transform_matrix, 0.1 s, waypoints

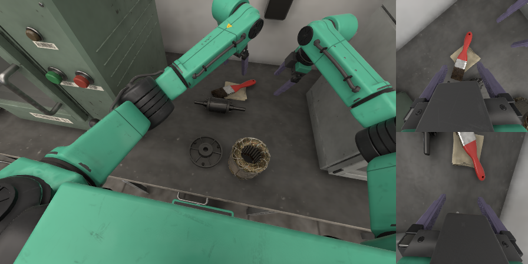R 637 -200 107, 22 18 -96, 97 3 23, 80. L 638 -27 153, 34 -21 -92, -54 -84 -1, 74. Camera 120 11 544, 48 10 -87, 19 -98 0
right matrix: -0.075 0.972 0.221 0.637 0.983 0.035 0.180 -0.200 0.167 0.231 -0.959 0.107; gripper: 0.080
left matrix: 0.769 -0.543 0.339 0.638 -0.500 -0.840 -0.213 -0.027 0.400 -0.006 -0.917 0.153; gripper: 0.074

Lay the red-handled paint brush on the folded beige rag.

right matrix: -0.075 0.972 0.221 0.637 0.983 0.035 0.179 -0.200 0.166 0.231 -0.959 0.107
left matrix: 0.794 -0.511 0.329 0.636 -0.472 -0.860 -0.194 -0.028 0.382 -0.001 -0.924 0.161
